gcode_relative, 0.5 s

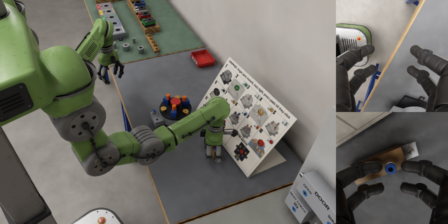R 560 -239 20, 0 0 -100, -66 -75 0, 24, tips 18 -20 131, 18 20 131, -18 20 131, -18 -20 131. L 460 334 124, 0 0 -100, 100 7 0, 52, tips 19 34 146, 18 -34 147, -18 -33 146, -18 34 147. Base. Camera -75 -721 1012, 46 55 -70, 76 -65 -1

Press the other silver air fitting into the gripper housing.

T1 G91 G1 X0.1 Y0.4 Z0.1 A0.0 B0.0 C0.0 S13.2
T1 M100 (thumb) -0.6 5.5 0.3
T1 M100 (index) 0.0 -5.0 0.2
T1 M100 (middle) 0.0 -4.3 0.0
T1 M100 (ring) 0.0 4.7 0.1
T2 G91 G1 X0.0 Y0.0 Z0.0 A0.0 B0.0 C0.0 S52.3
